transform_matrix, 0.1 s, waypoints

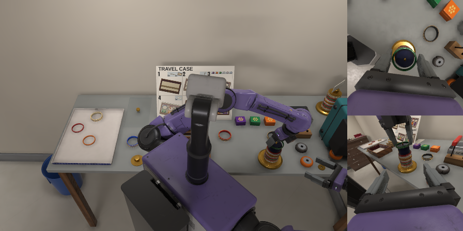R 583 -179 877, -8 98 -21, 100 8 0, 94. L 568 5 902, 9 30 -95, 96 -27 0, 67. Base. Camera -271 -296 1858, 44 55 -71, 76 -65 -2
right matrix: -0.017 0.997 -0.081 0.583 0.206 0.083 0.975 -0.179 0.978 0.000 -0.207 0.877; gripper: 0.094
left matrix: 0.252 0.964 0.085 0.568 0.916 -0.266 0.301 0.005 0.313 0.002 -0.950 0.902; gripper: 0.067
base: 0.000 0.000 0.000

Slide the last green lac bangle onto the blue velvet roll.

right matrix: -0.021 0.996 -0.087 0.584 0.211 0.090 0.973 -0.179 0.977 0.002 -0.212 0.877
left matrix: 0.245 0.966 0.082 0.568 0.917 -0.258 0.303 0.007 0.314 0.001 -0.950 0.884; gripper: 0.066
base: 0.001 0.000 0.001
